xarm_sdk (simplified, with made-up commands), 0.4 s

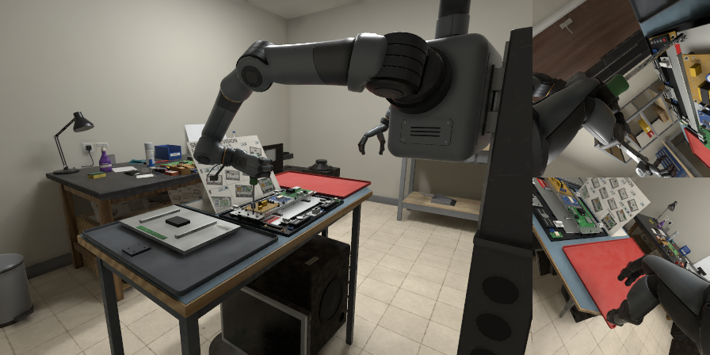R 447 -535 184, 0 1 -100, 86 51 0, 63, tips 16 7 123, 27 86 125, 6 86 125, -16 86 121. L 506 114 186, -15 -97 -17, 97 -18 19, 0, tips 22 -35 94, 25 -41 67, 6 -40 66, -13 -37 60. Base. Camera -131 809 370, 67 -71 -22, -73 -69 -1
right.set_servo_cartesian([447.2, -535.2, 183.7, 179.9, -0.3, 120.9])
right.set_gripper_position(554)
right.move_thumb(16.5, 7.1, 123.4)
right.move_index(27.1, 86.0, 124.7)
right.move_middle(5.6, 86.2, 124.8)
right.move_ring(-16.1, 86.0, 121.2)
left.set_servo_cartesian([506.0, 113.6, 186.5, 132.3, 75.5, 32.4])
left.set_gripper_position(0)
left.move_thumb(22.5, -35.1, 94.4)
left.move_index(24.5, -40.8, 67.0)
left.move_middle(5.6, -40.0, 66.1)
left.move_ring(-13.0, -37.0, 60.0)
base.move(0.0, 0.0, 0.0)

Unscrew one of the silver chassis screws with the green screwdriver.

right.set_servo_cartesian([447.1, -535.2, 183.8, 179.9, -0.3, 120.9])
right.set_gripper_position(549)
right.move_thumb(16.7, 7.7, 123.4)
right.move_index(27.3, 85.3, 124.7)
right.move_middle(5.6, 86.8, 124.6)
right.move_ring(-16.3, 86.0, 121.2)
left.set_servo_cartesian([505.9, 113.6, 186.6, 132.6, 75.4, 32.7])
left.move_thumb(22.7, -36.1, 93.7)
left.move_index(24.4, -40.9, 66.2)
left.move_middle(5.6, -40.1, 61.4)
left.move_ring(-12.9, -37.8, 57.5)
base.move(0.0, 0.1, 0.0)
